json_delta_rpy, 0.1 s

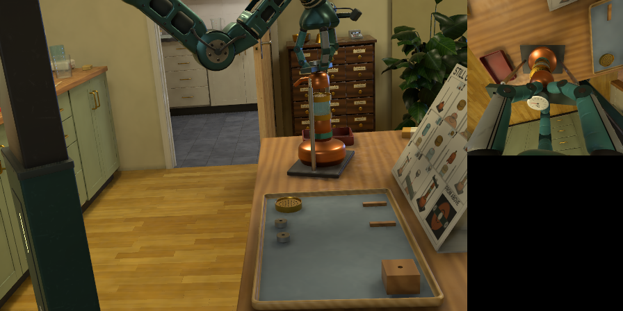R 579 -116 272, 0 0 -100, -99 -11 0, 22, tips 0 -14 150, 12 7 149, -27 16 153. Base. Camera -284 -1184 484, 46 83 -30, 86 -50 -9

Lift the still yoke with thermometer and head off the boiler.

{"arm": {"position": {"x": 0.2, "y": -0.1, "z": 2.8}, "grip": 0.05, "middle": {"middle_x": 0.0, "middle_y": -1.0, "middle_z": 0.0}}}
